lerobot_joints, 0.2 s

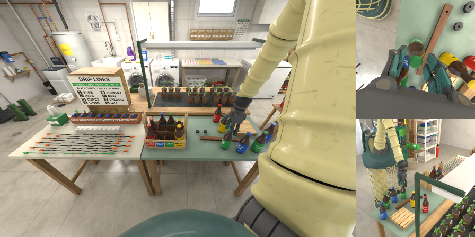R joints 156 22 -37 122 -3 -26 79, 478 -593 977, 0 0 -100, 88 -48 0, 50. Torso joints 654. Base. Camera 127 -38 1515, 70 -34 -62, -44 -90 0
{"j1.pos": 155.7, "j2.pos": 21.7, "j3.pos": -37.1, "j4.pos": 121.9, "j5.pos": -3.2, "j6.pos": -25.9, "j7.pos": 79.0, "grip.pos": 45, "t1.pos": 654.4, "forward.pos": 0.0, "left.pos": 0.0, "turn_left.pos": 0.0}

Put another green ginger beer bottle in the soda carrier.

{"j1.pos": 155.7, "j2.pos": 21.7, "j3.pos": -37.1, "j4.pos": 121.8, "j5.pos": -3.2, "j6.pos": -26.0, "j7.pos": 79.0, "grip.pos": 9, "t1.pos": 654.4, "forward.pos": 0.0, "left.pos": 0.0, "turn_left.pos": 0.0}
